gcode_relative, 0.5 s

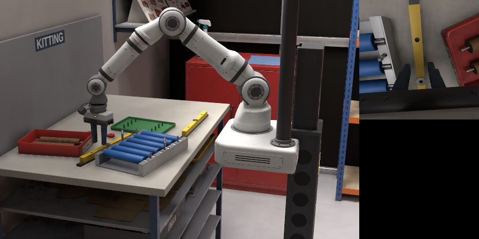R 627 189 63, 0 0 -100, 97 -23 0, 34. Base. Camera -233 2004 780, 27 -91 -30, -96 -28 0

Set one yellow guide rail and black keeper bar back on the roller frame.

G91 G1 X0.5 Y0.2 Z-40.8 A0.0 B-0.1 C-0.5 S33.7
